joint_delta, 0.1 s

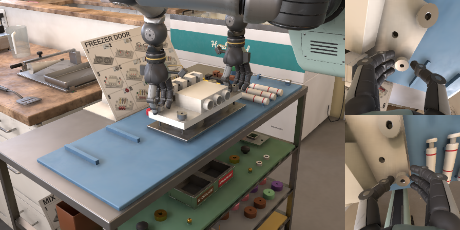R joints 109 29 -127 118 -58 3 -89, 445 -150 94, 0 0 -100, -12 -99 0, 36, tips 0 -28 145, 23 25 147, 0 26 147, -23 25 147. L joints 97 27 -111 95 -71 5 87, 541 140 96, 0 0 -100, -34 94 0, 35, tips 0 27 145, 23 -25 146, 0 -26 147, -23 -25 147. Torso joints 852. Base. Camera -231 930 566, 61 -67 -42, -75 -66 -4

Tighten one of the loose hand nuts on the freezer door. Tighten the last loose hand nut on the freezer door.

R515489480502519504212501t500500500i500500500m500500500r500500500 L493502510499493495793501t500501499i500500500m500500500r500500500 B500500500
